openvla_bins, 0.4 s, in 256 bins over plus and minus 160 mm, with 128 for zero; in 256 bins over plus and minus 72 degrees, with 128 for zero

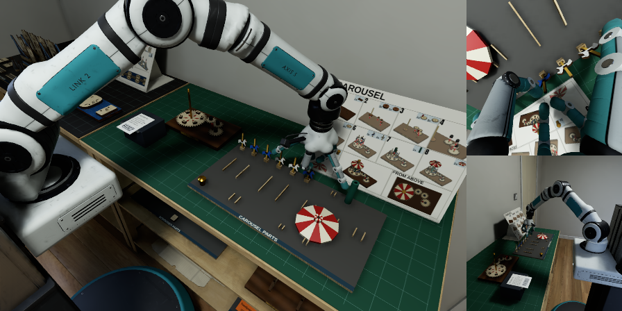R 240 24 832, 7 68 73, 62 -60 50, 20, tips 0 -18 132, 112 -36 129, 11 15 132, -10 14 132, -112 -37 129. Base. Camera 644, 1 -76 -65

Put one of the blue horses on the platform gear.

129 143 141 128 128 127 32 128 128 128 128 128 128 128 128 128 128 128 128 128 128 128 128 128 128
